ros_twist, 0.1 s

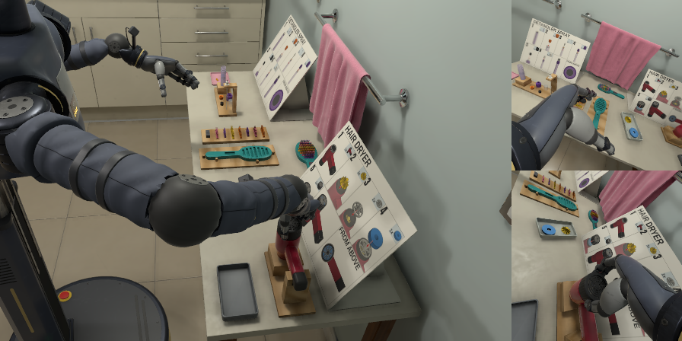R 568 -235 153, 0 0 -100, 67 74 0, 52, tips 15 13 124, 25 79 125, 6 80 125, -10 43 56, -22 42 51. L 399 302 253, 34 -74 -58, -91 -42 0, 96, tips 15 12 123, 21 -106 124, 4 -106 125, -13 -107 122, -28 -104 102. Base. Camera 229 -886 909, 27 73 -63, 95 -30 6

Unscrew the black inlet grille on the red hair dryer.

right_twist: {linear: {x: -0.001, y: -0.004, z: 0.001}, angular: {x: 0.00, y: 0.00, z: 1.13}}
right_gripper: {position: 0.037}
right_thumb: {thumb_x: 0.000, thumb_y: 0.000, thumb_z: 0.000}
right_index: {index_x: 0.000, index_y: 0.000, index_z: 0.000}
right_middle: {middle_x: 0.000, middle_y: 0.000, middle_z: 0.000}
right_ring: {ring_x: 0.000, ring_y: 0.000, ring_z: 0.000}
right_little: {little_x: 0.000, little_y: 0.000, little_z: 0.000}
left_twist: {linear: {x: 0.000, y: 0.000, z: 0.000}, angular: {x: 0.00, y: 0.00, z: 0.00}}
left_gripper: {position: 0.096}
left_thumb: {thumb_x: 0.000, thumb_y: 0.000, thumb_z: 0.000}
left_index: {index_x: 0.000, index_y: 0.000, index_z: 0.000}
left_middle: {middle_x: 0.000, middle_y: 0.000, middle_z: 0.000}
left_ring: {ring_x: 0.000, ring_y: 0.000, ring_z: 0.000}
left_little: {little_x: 0.000, little_y: 0.000, little_z: 0.000}
cmd_vel: {linear: {x: 0.000, y: 0.000}, angular: {z: 0.00}}
